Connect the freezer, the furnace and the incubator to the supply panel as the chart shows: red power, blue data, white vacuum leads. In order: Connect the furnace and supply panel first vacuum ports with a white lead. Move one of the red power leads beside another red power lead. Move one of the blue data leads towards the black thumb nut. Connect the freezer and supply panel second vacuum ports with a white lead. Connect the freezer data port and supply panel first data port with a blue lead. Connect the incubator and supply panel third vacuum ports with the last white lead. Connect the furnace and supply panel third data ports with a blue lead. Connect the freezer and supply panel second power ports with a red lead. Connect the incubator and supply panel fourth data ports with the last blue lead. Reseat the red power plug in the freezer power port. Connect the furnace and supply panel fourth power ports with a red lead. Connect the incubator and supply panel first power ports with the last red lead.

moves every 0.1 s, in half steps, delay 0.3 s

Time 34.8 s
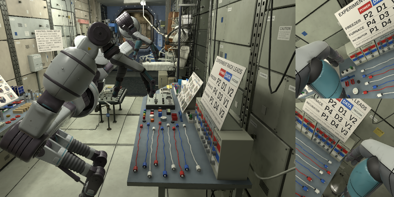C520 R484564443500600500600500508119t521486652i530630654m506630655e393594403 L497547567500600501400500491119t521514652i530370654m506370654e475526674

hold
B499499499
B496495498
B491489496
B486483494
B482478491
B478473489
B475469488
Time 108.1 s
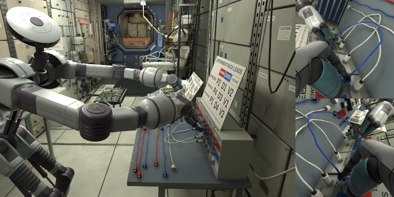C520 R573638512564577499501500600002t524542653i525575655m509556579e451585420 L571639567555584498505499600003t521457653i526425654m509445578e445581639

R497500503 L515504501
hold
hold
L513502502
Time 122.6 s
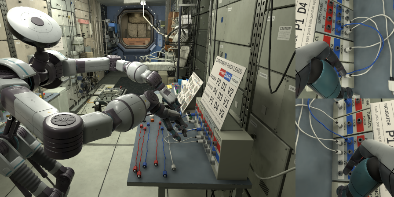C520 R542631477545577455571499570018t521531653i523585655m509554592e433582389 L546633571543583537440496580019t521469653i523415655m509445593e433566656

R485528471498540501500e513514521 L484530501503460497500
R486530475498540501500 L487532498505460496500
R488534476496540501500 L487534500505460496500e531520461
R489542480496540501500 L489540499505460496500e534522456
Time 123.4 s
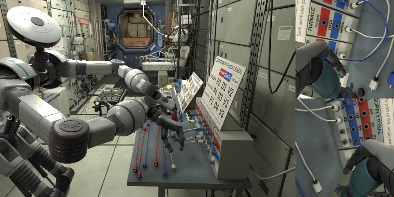C520 R533641463515577438597499522018t521531653i523585655m509554592e436589395 L538642572521579558407498537019t521469653i523415655m509445593e442574645

R496520493498518501500 L496522499502482499500
R497512497 L497512499502490499500
L498504501
R498500501500500500500
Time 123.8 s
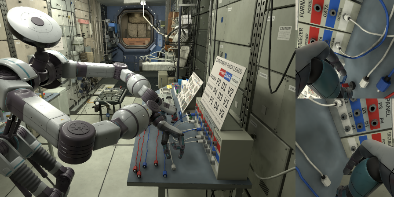C520 R532648460501577436600499500018t521531653i523585655m509554592e438594401 L536649572508577564401499514019t521469653i523415655m509445593e447579637

hold
hold
hold
R502520499 L502518499
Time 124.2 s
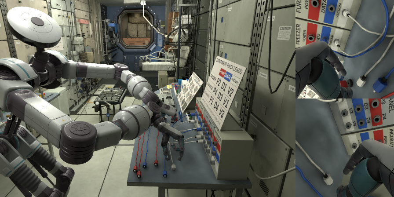C520 R531650460498576436600499497018t521531653i523585655m509554592e439595402 L535651572506576564400499510019t521469653i523415655m509445593e448581636

R501540497500498500500 L500538500500498500500
R499554498 L500552500
R501548497500496500500e497514503 L500550500e501520491
R500540500 L500540500e503510491
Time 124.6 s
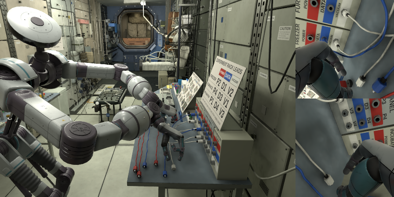C520 R531652460498577436600499497018t521531653i523585655m509554592e439595402 L536653572506576565400499510019t521469653i523415655m509445593e448581635

R500528500 L500530500e502508493
R498516501500500500500 L500516500e499508498
R500506500
hold
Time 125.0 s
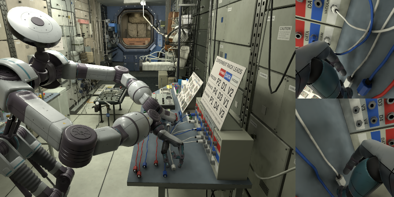C520 R531661459499576435600500499018t521531653i523585655m509554592e438599403 L536662572505576565400499509019t521469653i523415655m509445593e448585634

L500502500
hold
Rt500504500i501496500 L500502500501500502500t500497500i500502500
Rt500505500i501495500 Lt500496500i500504500
Rt500505500 L500502500499502503500t500496500
R497504499t500504500i501494500 Lt500496500i501505500
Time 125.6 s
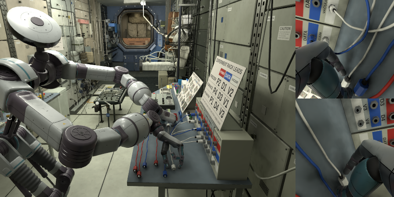C520 R531662460500576435600499498018t521531653i522585655m509554592e438600403 L536663572505576565400499509019t521469653i523415655m509445593e448586633

Rt500504500i501493500 L498504501t500497500i501506500
Rt500504500i501492500 Lt500497500
Rt500504500i502490499 Lt500497500i501508499
Rt500504500i502489499 Lt499497500i501509499
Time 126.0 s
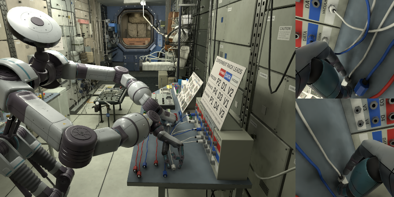C520 R531662460500576435600499499012t522537653i523584656m509554592e438600403 L536663572505576564401498510014t522464653i523416655m509445593e448586634

Rt500504500i502488499 Lt499497500i501509499
Rt500504500i502488499 Lt500497500i501508499
Rt500499500i502487499 Lt500497500i501509499
Rt500505498i502488496 Lt500501500i501509499
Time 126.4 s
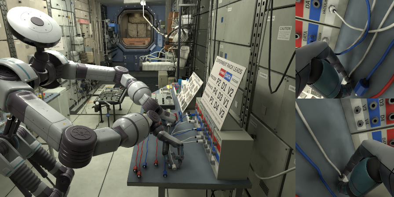C520 R531662460500576435600499499006t522541653i523580657m509554592e438600403 L536663572506576564401499510009t521461653i523418656m509445593e448586634

Rt501510496i503483494m500500496 Li501509499
Rt502517494i504480492 Li501511499
R494488502t502524492i505472490 L494488500i502511499
R487466504t502525491i505469488m500500496 L486466496i502509498
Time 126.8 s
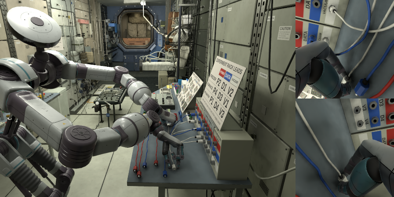C520 R531661460500576435600499499004t521541653i523577657m509554592e438600403 L536663572506576564401499510006t521460653i523421656m509445593e448586634

R465446509501496502500i504471489m500500496 L465446495500506500500t501489498i502514496m500501499
R435440512501490502500t502518494i498479492m500500496e481474462 L437440493500512500500t502479494i503520492m500501496e479468540
R427448509500478500500t507511497i490486494m500500496e470472447 L428448479500522500500t502481495i503518494
R442456504500468500500t511515496i503483494m500500496e464470440 L440454458500532500500t502480494i503520492m500500496
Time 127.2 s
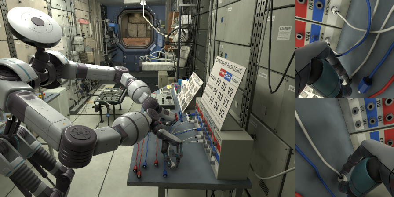C520 R530658460500576435600499499000t520543652i536573656m509554587e438599402 L534659572505577564401498510007t521464654i524428656m509445593e447585635

R468464498501462502500t508520494i503481493m500500496 L464464440501538502500t503477493i504522491m500500496
R487464494501462502500t505523493i503479493m500500497 L486464429501538502500t503474492i504525490m500500496
R501462491501462502500t503526491i504476491m500501497 L501462424501538502500t504472491i505527489m500500496
R508462491501460502500t504528490i505474490 L505462423500540500500t504471490m500500496e513476488
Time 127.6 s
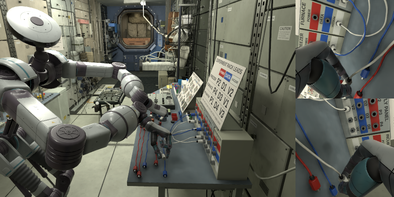C520 R518647462511576436599499516003t522540653i524574656m509555582e432594393 L522649566517577562404499528005t520462654i524429656m509446588e443579642

R512458490500460500500i505472489 L509458424500540500500m500500496e513470489
R513458489502460499500 L510458421498540501500i505527488m500500496e514474485
R517460488503460501500 L512460420498540501500e513480483
R521460487503458501500 L517460421498540501500m500499498e513478483
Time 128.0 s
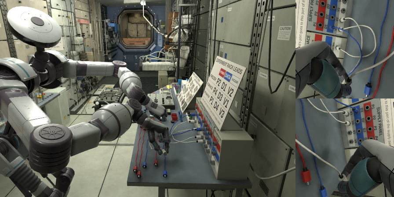C520 R519640461527576441591500542003t523542653i525575656m509556579e425588382 L522641551533576556415498553004t520462653i524429656m509446583e445576641

R523466486502458499500 L519466422498540501500e515478481
R525470486502458499500 L523468421498540501500e517480476
R531476486502460499500 L525474421498540501500e519480473
R536480487503460501500 L531480421498540501500e520482471
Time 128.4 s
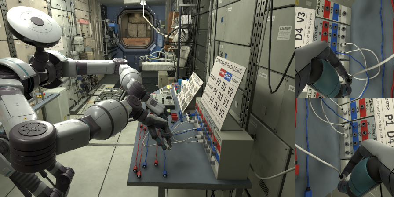C520 R522632459542576451576501566003t523542653i524575656m509556578e418581374 L525633535546576545433498574004t520462653i526429656m509445579e448571638

R541490485503460501500 L538492421498540501500e522488464
R548500485502458499500 L546504420498540501500e525490459
R558518484502460499500 L555520422497538499500e527496452
R566538483502462499500 L562536425497538499500
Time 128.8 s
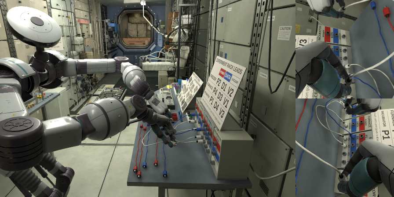C520 R528627457554576464555501584003t523542653i524575656m509556578e413575369 L531628518556577531455498589004t520461653i526429656m509445579e452566632

R575550484502468499500e533492525 L569552434498534501500t505472491m500499499
R577562486502472499500 L574564443498530501500
R576564488502474499500 L574570449498526501500
R572568488500476500500 L569570455498524501500
